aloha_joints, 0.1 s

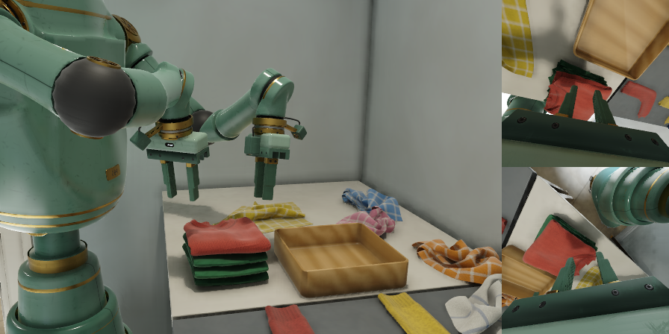R joints 78 29 -92 127 99 -99 52, 319 -51 962, 3 14 -99, -97 23 0, 40. L joints 48 3 -40 87 97 -142 -41, 470 14 950, -4 -21 -98, 55 -82 15, 30. Torso joints 379. Base. Camera 603 -870 1222, -17 96 -24, 98 18 1
[0.832, 0.047, -0.690, 1.517, 1.697, -2.481, -0.723, 0.27, 1.363, 0.514, -1.610, 2.222, 1.732, -1.735, 0.914, 0.36, 0.379, 0.000, 0.000, 0.000]

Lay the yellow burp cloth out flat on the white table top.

[0.832, 0.047, -0.692, 1.519, 1.698, -2.482, -0.721, 0.27, 1.363, 0.515, -1.610, 2.224, 1.731, -1.735, 0.915, 0.36, 0.379, 0.005, -0.006, 0.106]
